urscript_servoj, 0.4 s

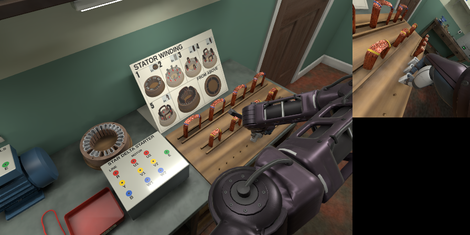R joints 72 125 -119 114 40 -64 129, 65 -585 55, 0 0 -100, -42 -91 0, 1, tips 12 29 105, 14 48 106, 5 37 58, -8 34 52, -17 33 47. Torso joints 671. Base. Camera 106 -46 674, 32 -59 -74, -90 -44 -4
servoj([1.2568, 2.1813, -2.0693, 1.9961, 0.7003, -1.1222, 2.2581])
rq_move(251)
set_thumb([0.012, 0.029, 0.105])
set_index([0.014, 0.048, 0.106])
set_middle([0.005, 0.037, 0.058])
set_ring([-0.008, 0.034, 0.052])
set_little([-0.017, 0.033, 0.047])
set_torso([0.671])
set_base([0.000, 0.000, 0.0000])

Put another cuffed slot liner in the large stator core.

servoj([1.1630, 2.2588, -1.8197, 2.0728, 0.8194, -1.1589, 2.0670])
rq_move(255)
set_thumb([0.014, 0.037, 0.102])
set_index([0.015, 0.039, 0.103])
set_middle([0.005, 0.038, 0.056])
set_ring([-0.009, 0.035, 0.050])
set_little([-0.018, 0.034, 0.045])
